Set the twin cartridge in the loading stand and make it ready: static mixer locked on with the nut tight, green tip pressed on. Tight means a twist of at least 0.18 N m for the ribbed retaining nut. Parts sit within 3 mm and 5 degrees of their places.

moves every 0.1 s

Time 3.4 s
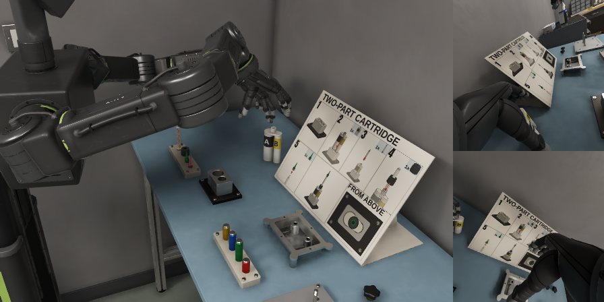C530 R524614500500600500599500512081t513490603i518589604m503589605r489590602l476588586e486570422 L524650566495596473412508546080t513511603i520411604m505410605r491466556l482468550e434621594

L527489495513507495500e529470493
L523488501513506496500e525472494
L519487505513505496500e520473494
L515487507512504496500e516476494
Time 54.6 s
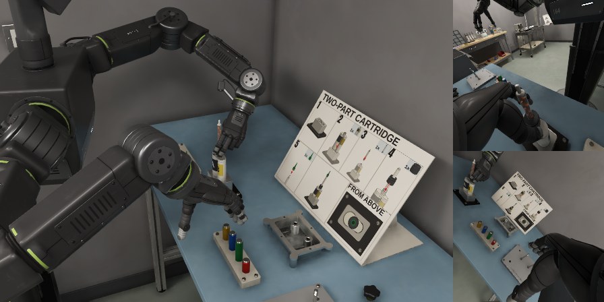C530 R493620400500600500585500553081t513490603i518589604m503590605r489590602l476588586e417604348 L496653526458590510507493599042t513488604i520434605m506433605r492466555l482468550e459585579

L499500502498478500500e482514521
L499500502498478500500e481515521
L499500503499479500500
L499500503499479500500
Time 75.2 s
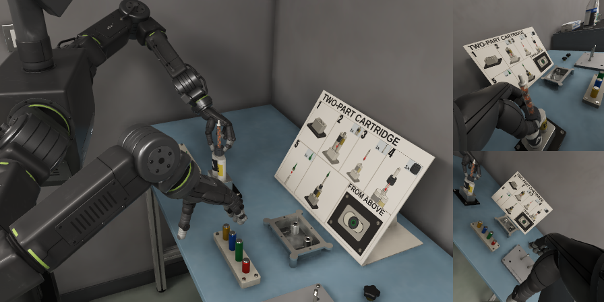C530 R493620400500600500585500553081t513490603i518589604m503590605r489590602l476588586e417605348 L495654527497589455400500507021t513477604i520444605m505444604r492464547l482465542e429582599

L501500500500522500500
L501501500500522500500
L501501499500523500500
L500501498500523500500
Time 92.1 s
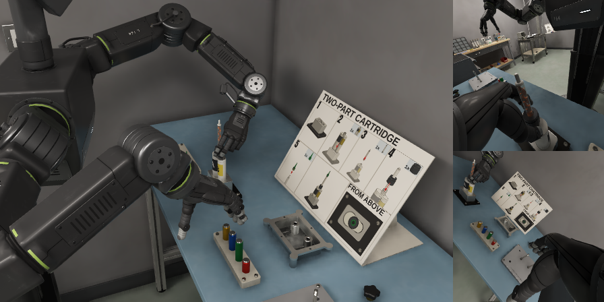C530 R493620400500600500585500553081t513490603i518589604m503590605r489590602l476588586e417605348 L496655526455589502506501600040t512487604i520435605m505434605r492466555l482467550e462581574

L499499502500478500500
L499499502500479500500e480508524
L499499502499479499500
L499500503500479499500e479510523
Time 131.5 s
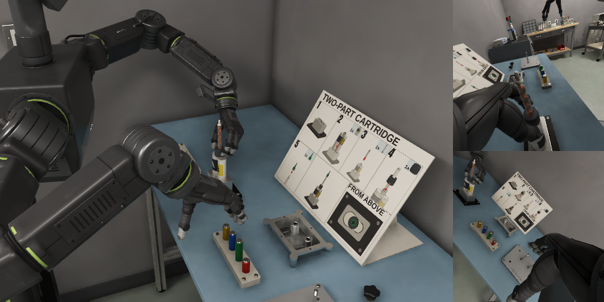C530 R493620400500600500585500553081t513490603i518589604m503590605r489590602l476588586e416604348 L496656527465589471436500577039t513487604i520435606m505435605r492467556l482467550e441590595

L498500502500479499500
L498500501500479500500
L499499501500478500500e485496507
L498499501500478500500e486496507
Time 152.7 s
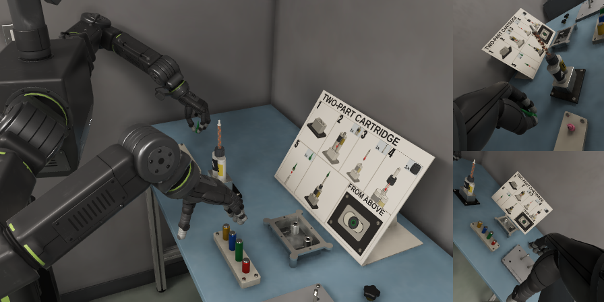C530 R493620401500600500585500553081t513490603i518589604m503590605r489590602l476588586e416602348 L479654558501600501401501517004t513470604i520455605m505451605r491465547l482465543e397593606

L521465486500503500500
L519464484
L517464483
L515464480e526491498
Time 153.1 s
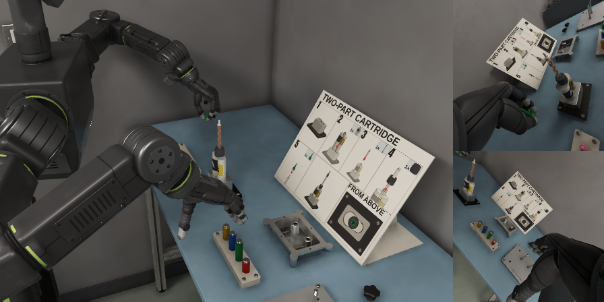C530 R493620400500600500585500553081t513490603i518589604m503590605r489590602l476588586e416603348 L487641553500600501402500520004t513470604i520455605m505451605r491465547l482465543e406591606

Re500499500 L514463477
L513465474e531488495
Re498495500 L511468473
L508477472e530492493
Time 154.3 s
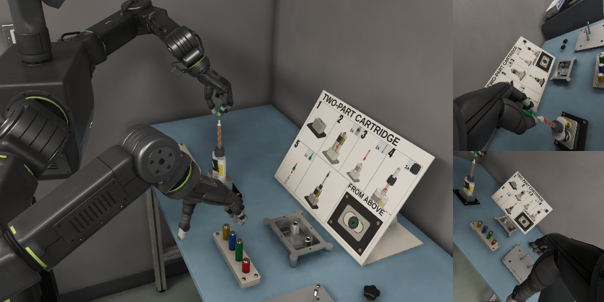C530 R493620400500600500585500553081t513490603i518589604m503590605r489590602l476588586e416603348 L495626526500600501402500520003t512469604i520456605m504452606r491464547l482464543e435581597

hold
hold
hold
hold
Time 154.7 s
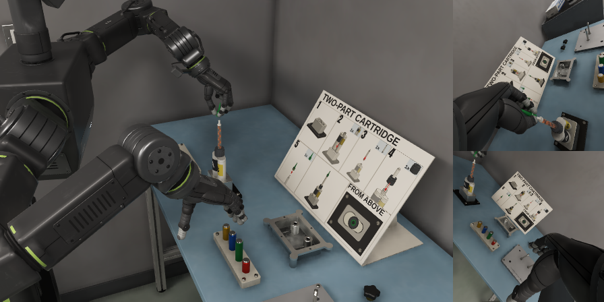C530 R493620400500600500585500553081t513490603i518589604m503590605r489590602l476588586e416603348 L495626526501600501402500520002t513469604i520456605m505451606r491464547l482464543e435581597

L499501500499500498500
L499502500499500495500
L498503500499500494500
L498504501498500493500i498507497m500513493
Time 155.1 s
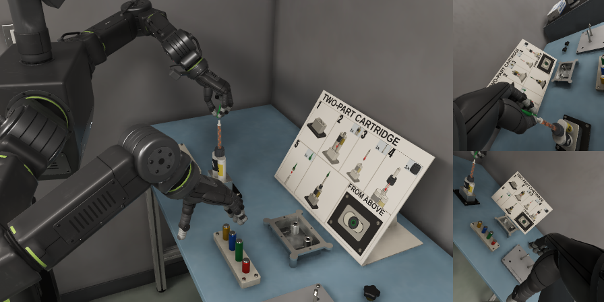C530 R493620400500600500585500553081t513490603i518589604m503590605r489590602l476588586e416603348 L495627526506600500402506520002t513469604i520456605m505451606r491464547l482464543e434582598

L498504501498500493500
L498503500498500494500
L498502500499500496500
Lt500489496i500501499m497512494
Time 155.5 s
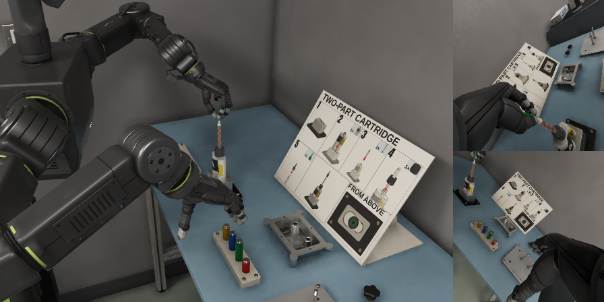C530 R493620400500600500585500553081t513490603i518589604m503590605r489590602l476588586e416603348 L495628526512599498403512519002t513469604i519458604m508451606r491464547l482464543e432584599

hold
hold
L499499500
hold
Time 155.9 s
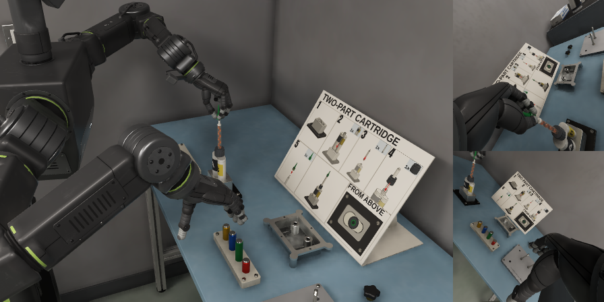C530 R493620400500600500585500553081t513490603i518589604m503590605r489590602l476588586e416603348 L495628526512599498403513519002t513469604i520457604m506451606r491464547l482464543e431584599

hold
L499500500501500500500
L499500499504500500500i499501500
L500500499506500500500
L500500498506500501500
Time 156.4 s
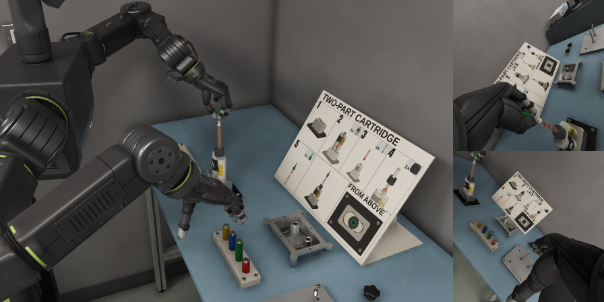C530 R493620400500600500585500553081t513490603i518589604m503590605r489590602l476588586e416603348 L495629526512599501403512520003t513469604i519456604m506451606r491464547l482464543e433584598

L500501499505500501500
L499502499
hold
L498502500
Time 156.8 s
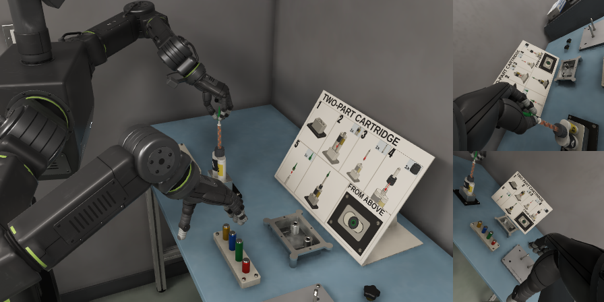C530 R493620400500600500585500553081t513490603i518589604m503590605r489590602l476588586e416603348 L495629525511599506403510520003t513469604i519456604m506451606r491464547l482464543e436583597

hold
L499502501
hold
L499502500
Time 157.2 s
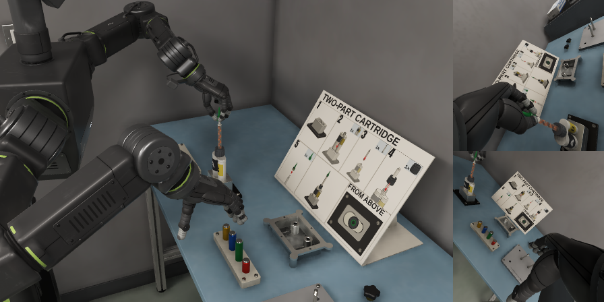C530 R493620400500600500585500553081t513490603i518589604m503590605r489590602l476588586e416603348 L495630526511599506403510520003t513469604i519456604m506451606r491464547l482464543e436583597

L499502500
L499502500m498513493
L499502501i500502499
L499503501t499486495i500503499m499513493
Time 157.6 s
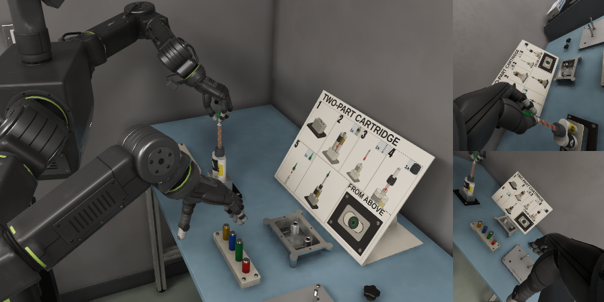C530 R493620400500600500585500553081t513490603i518589604m503590605r489590602l476588586e416603348 L495630525511599506403510520002t513469604i519456604m505452605r491464547l482464543e436583597

L499503501t499484494m500513493
L499503501i499503499
L499499501m500514492
Lt497486494
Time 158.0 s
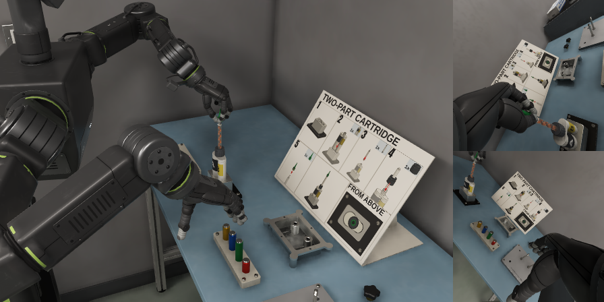C530 R493620400500600500585500553081t513490603i518589604m503590605r489590602l476588586e416603348 L495631525511599506403510520000t515467603i519458604m503452605r491464547l482464543e436584597

hold
hold
Lt495488495m501514492
hold
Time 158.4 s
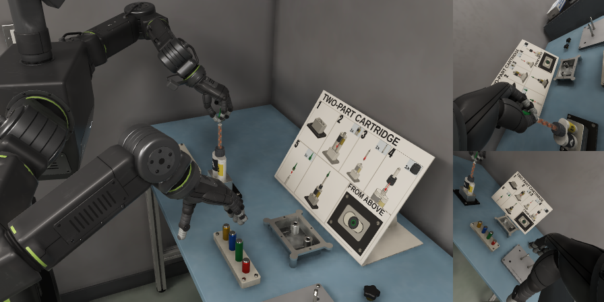C530 R493620400500600500585500553081t513490603i518589604m503590605r489590602l476588586e416603348 L495631526511599506403510520000t515466603i519458604m503451606r491464547l482464543e436584597

L499499500500500499500t494494498i500499500m501511494
L498499500500500497500m501512493
L497500500501500496500t494493497m501513493
L497500500501500495500
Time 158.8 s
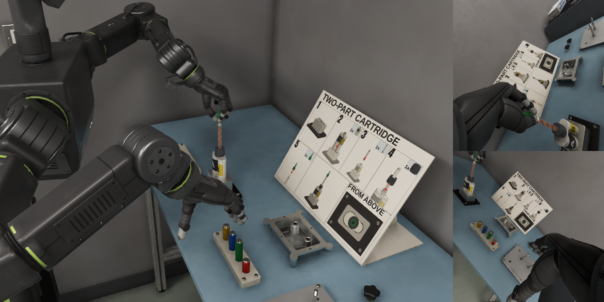C530 R493620400500600500585500553081t513490603i518589604m503590605r489590602l476588586e416603348 L495631525514599506403512520002t513469604i519457604m505452605r491464547l482464543e435584597

L497500500501500495500
L498501500t497488496m498512494
L498502500
L499502501t500488496
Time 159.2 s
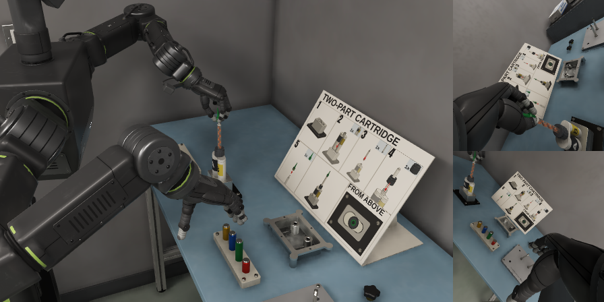C530 R493620400500600500585500553081t513490603i518589604m503590605r489590602l476588586e416603348 L495631525518598507404517521003t510470604i519457604m505452605r491464547l482464543e435585597

L499503501t502487495i499505498
Lt502485495i499506498m499513493
L499503501t501483494m499514492
L499504501m500515492
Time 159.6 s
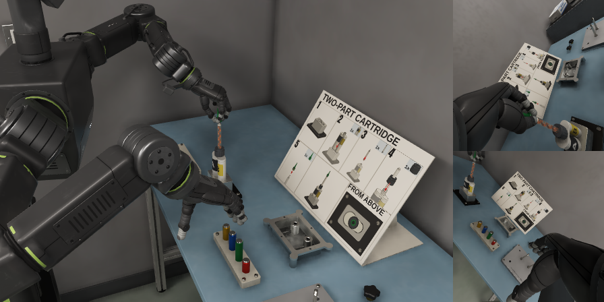C530 R493620400500600500585500553081t513490603i518589604m503590605r489590602l476588586e416603348 L495631525518598507404517521000t512468604i519461603m502452605r491464547l482464543e435585597

Lm502514492
L499503501t497489495i499502499
L499504501
hold
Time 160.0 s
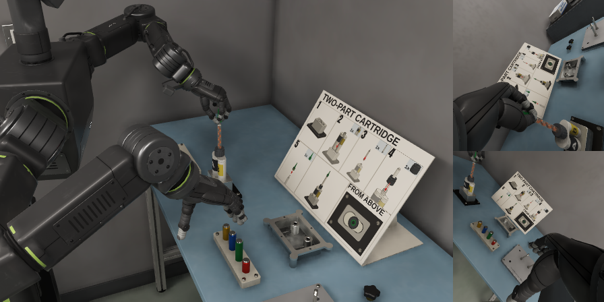C530 R493620400500600500585500553081t513490603i518589604m503590605r489590602l476588586e416603348 L495632525519598507404517521000t514465603i518461603m502453604r491464547l482464543e435586597

L499504501t495489495m502513494
L499505501
Lt495489495m503514493
L499505501m503515492
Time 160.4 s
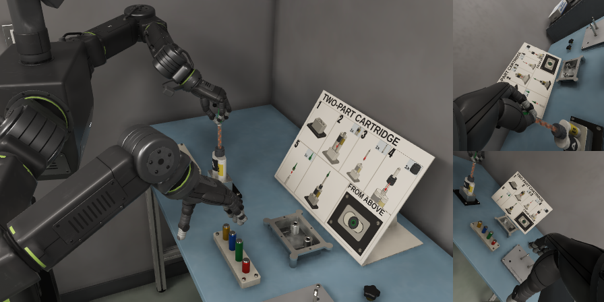C530 R493620400500600500585500553081t513490603i518589604m503590605r489590602l476588586e416603348 L495632525519598507404517521000t513464602i518461603m500453605r491464547l482464543e435586597

L499505501t495491496
L499506502m503514492
L499505501
Lt500486495i501498501m495515492
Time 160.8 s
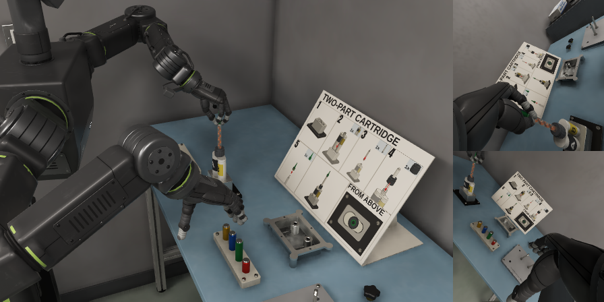C530 R493620400500600500585500553081t513490603i518589604m503590605r489590602l476588586e416603348 L495633525518598507404517521000t507468603i517465601m509451606r491464547l482464543e435586597

Lt504486495m495517491
hold
hold
Li500501500
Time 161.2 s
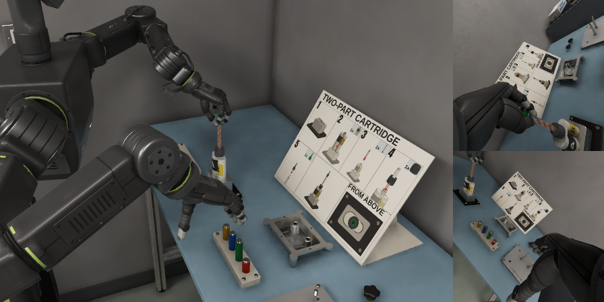C530 R493620400500600500585500553081t513490603i518589604m503590605r489590602l476588586e416603348 L495634525518598507404517521000t510468603i518463602m506451606r491464547l482464543e436586597

L499500501
hold
Lt502486494i499501499
hold
L499500501t503486494
hold
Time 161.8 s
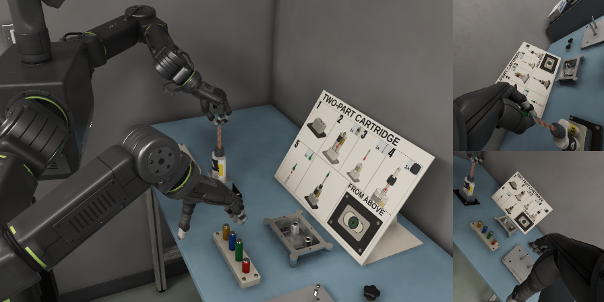C530 R493620400500600500585500553081t513490603i518589604m503590605r489590602l476588586e416603348 L495633525518598507404516521000t511468603i518464601m507451605r491464547l482464543e436586597

hold
hold
hold
Lt503486495m498518490
hold
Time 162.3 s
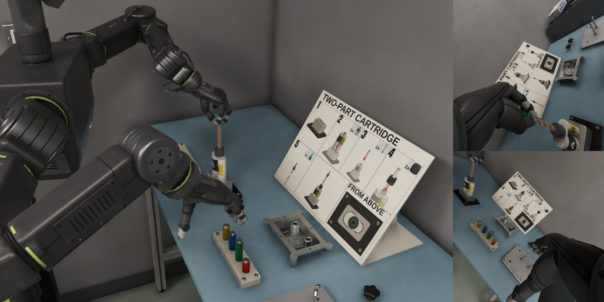C530 R493620400500600500585500553081t513490603i518589604m503590605r489590602l476588586e416603348 L495633525518598507404516521000t511468603i517464601m506451605r491464547l482464543e435586597

hold
Lm501514492
Lt500491497i500501500m501510495
Lt499499499m501502499
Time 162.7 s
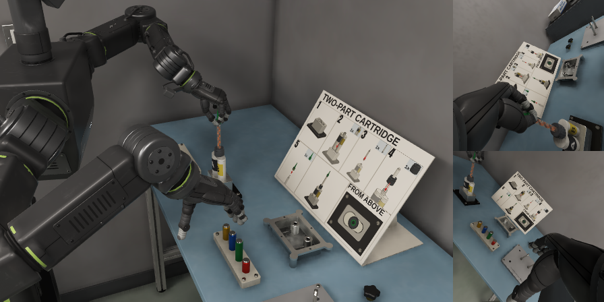C530 R493620400500600500585500553081t513490603i518589604m503590605r489590602l476588586e416603348 L495633525518598507404516521000t514467603i518462602m501454604r491464547l482464543e435586597

Lt499502500i500501499m501498500
Lt499502500i500499499m500498500
Lt499502500i500498500m500498500
Lt499503500i500497500m500498500
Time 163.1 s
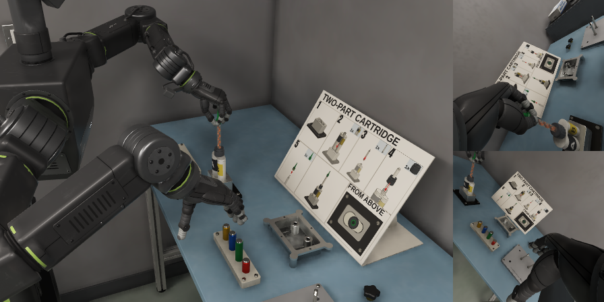C530 R493620400500600500585500553081t513490603i518589604m503590605r489590602l476588586e416603348 L495634525518598507404516521001t514469603i518461602m502451605r491464547l482464543e435586597

L499499500t499508501i501489502m501493500r500500501l500500501
Lt499512501i501482502m501487500r500501504l501502504
Li501478502m503486499r500501503l500501503
Lm503493500r500501505l501502504
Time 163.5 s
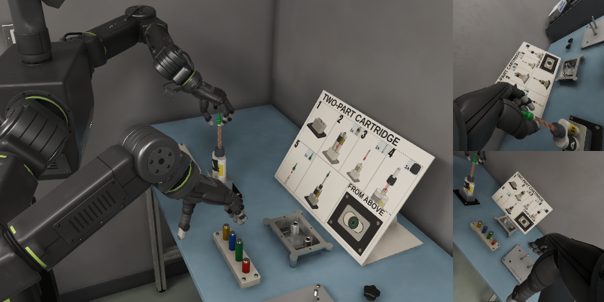C530 R493620400500600500585500553081t513490603i518589604m503590605r489590602l476588586e416603348 L495633525518598507404516521026t512480604i519444604m503439605r491465550l482466546e436586597

Li501494501m502500500r500500503l500500502
Li501500501
L499499501500500501500r500500502l500500501
L499498501500500504500l500500501
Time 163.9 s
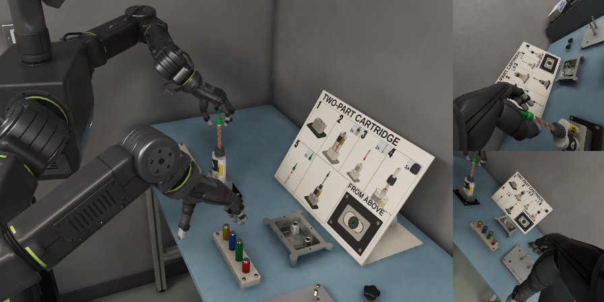C530 R493620400500600500585500553081t513490603i518589604m503590605r489590602l476588586e416603348 L495633525518598507404516521031t512482604i520438605m505438605r491465553l482466548e436586597

L500496501499500508500i500501500l500500501
L500493501499501511500r500501501l500501502
L501491501499501513500
L501489501499501512500
